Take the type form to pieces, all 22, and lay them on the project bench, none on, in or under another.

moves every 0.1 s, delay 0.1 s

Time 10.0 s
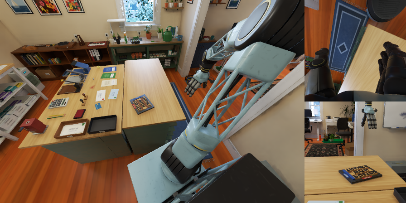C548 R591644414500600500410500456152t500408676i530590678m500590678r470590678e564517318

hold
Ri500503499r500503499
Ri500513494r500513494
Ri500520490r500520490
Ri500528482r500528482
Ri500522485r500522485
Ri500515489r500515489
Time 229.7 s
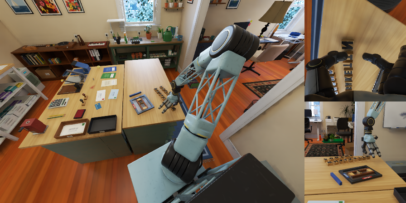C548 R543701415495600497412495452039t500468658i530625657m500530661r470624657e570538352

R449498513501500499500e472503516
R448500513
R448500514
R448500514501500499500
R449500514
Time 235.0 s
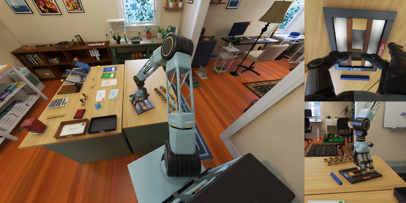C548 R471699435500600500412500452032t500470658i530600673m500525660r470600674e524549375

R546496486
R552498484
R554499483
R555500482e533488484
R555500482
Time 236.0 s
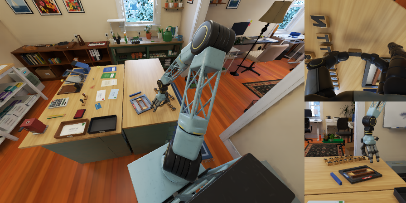C548 R522698418500600500412500452032t500470658i530600673m500525660r470600674e552536358

R554500482
R553501483
R549503484
R544505486
R534506488
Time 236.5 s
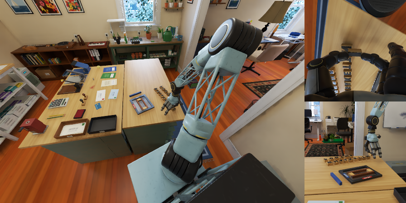C548 R548699409500600500412500452031t500470658i530600673m500525660r470600674e565533348

R524508491
R512510495
R504513499
R501513501
R500512501
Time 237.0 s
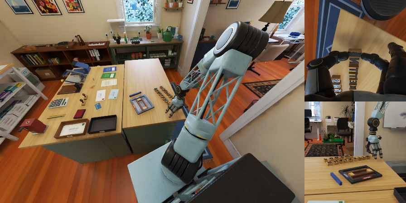C548 R556704405500600500412500452031t500470658i530600673m500525660r470600674e571535347

R499510500
R500508500
R500505500
R500503500
hold
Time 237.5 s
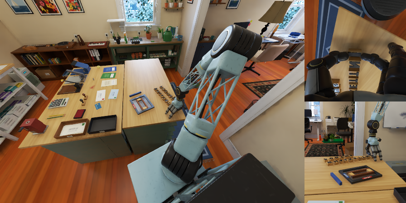C548 R556708406500600500412500452031t500470658i530600673m500525660r470600674e571538351

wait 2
Rt500501500m500499500
Rt500499500m500501500
hold
Rt500498500m500502500
Rm500502500
Rt500497500m500503500
Rt500499500i500512493m500503500r500512493
Ri500518489r500516490
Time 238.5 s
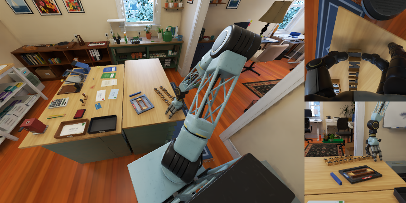C548 R556708406500600500412500452037t500468658i530600673m500528660r470600674e571538351

Ri500519488r500516490
Ri500513490r500513490
Ri500508494r500510492
hold
hold
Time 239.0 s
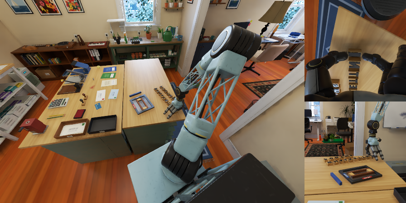C548 R556708406500600500412500452038t500468658i530622659m500530660r470622659e571538351

R500496500i500502499
R500492500r500501499
R500487499
R499485500t500502500m500498500
R494487503t500502499m500498499r500500501
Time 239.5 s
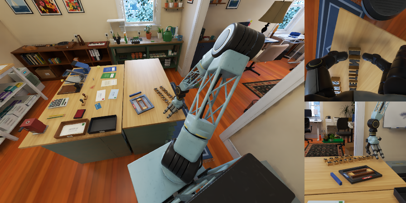C548 R556705405500600500412500452038t500468658i530624658m500530660r470624657e571536349

R485491506t500503499i500497502m500496498r500494505
R473494510t500503500i500501499m500497500r500500501
R465495513499500501500t500504501m500496501
R457496515t500504500m500496501
R453498517499500502500t500504500m500495500
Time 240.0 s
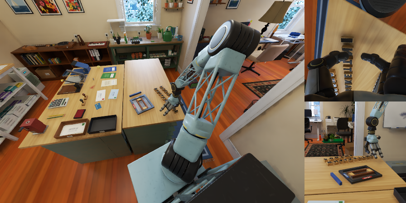C548 R545701410499600499412499452030t500472658i530622660m500525660r470622659e566534350

R449500518t500503500m500495500r500502498
R450501518t500503500m500496500
R451500518500500501500t500503500m500497500
R451499518499500502500t500504500e483511518
R451499518t500500499
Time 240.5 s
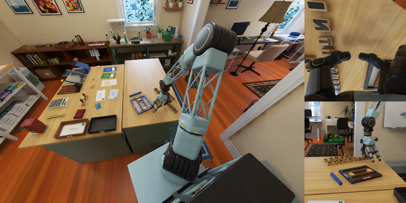C548 R521700419498600499412497452020t500476658i530623659m500519660r470622659e555538359

R451500519t500502498i500499500m500495498r500499500
R450500518500500501500t500502499i500502498m500500501r500503497
R450501517500500502500t500501499i500502498m500498499r500503497
R452501518t500501501i500503497m500502501r500503497
R453501518500500502500t500501501i500505496r500503497
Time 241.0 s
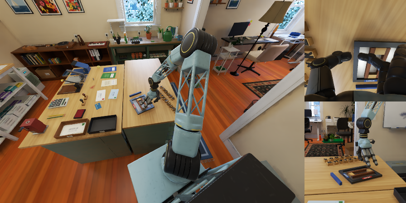C548 R496700429495600497412495452015t500478657i530620661m500517660r470620661e544543368

R455503516
R461504514499500501500r500503497
R469505512i500504496
R477506509500500501500r500503497
R488509505r500504497
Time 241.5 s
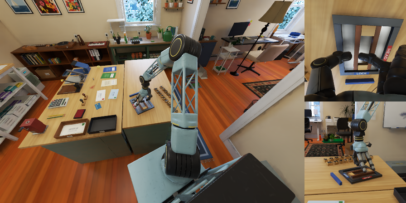C548 R476702436494600496412493453016t500479658i530622659m500518660r470617664e534551376

R496512501i500504496
R501513500
R501511500r500505496
R500507500r500505496
R499505500r500504496
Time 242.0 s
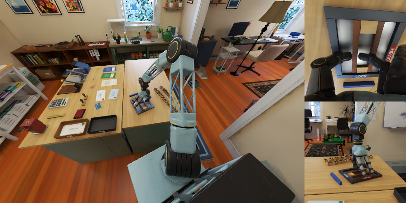C548 R475708437494600496412492452016t500479658i530622660m500518660r470621660e532555380

hold
R500501500r500503497
Rr500503497
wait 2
Rt500504500i500503497m500497500
Rt500505500m500495500
Rt500505500
